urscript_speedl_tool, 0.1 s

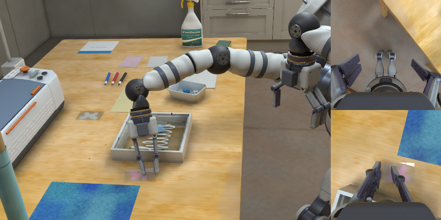R -104 748 1007, 9 89 -45, -99 5 -9, 26. L 289 555 930, 0 100 0, -57 0 82, 120. Camera 773, -4 48 87, 100 8 0

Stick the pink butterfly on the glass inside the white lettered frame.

speedl(in_tool([-0.005, 0.006, 0.003, 0.00, 0.00, 0.00]), a=5) # right
rq_move(200) # right
speedl(in_tool([0.000, 0.000, 0.000, 0.00, 0.00, 0.00]), a=5) # left
rq_move(0) # left
